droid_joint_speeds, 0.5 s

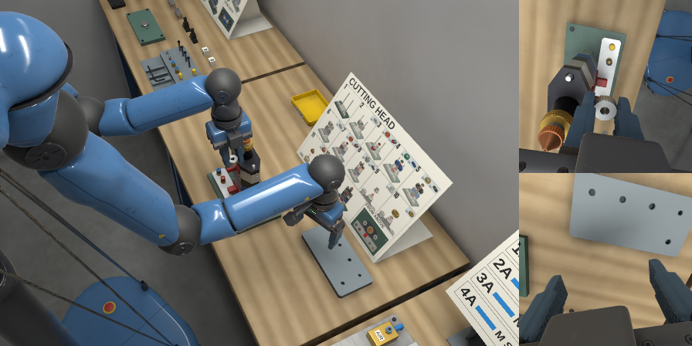R joints 28 16 89 0 -105 -28, 479 -430 132, 0 0 -100, 0 -100 0, 94. L joints -46 33 80 3 -110 -66, 450 -186 227, 0 -6 -100, -92 39 -2, 24. Torso joints 832. Base. Camera -49 -723 1105, 46 41 -79, 67 -74 0

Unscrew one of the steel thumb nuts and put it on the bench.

[0.00, 0.00, 0.00, 0.00, 0.00, 0.00, 0.00, 0.31, -0.35, 0.29, 0.02, 0.09, -0.32, 1.00, 0.000, 0.000, 0.000, 0.000]
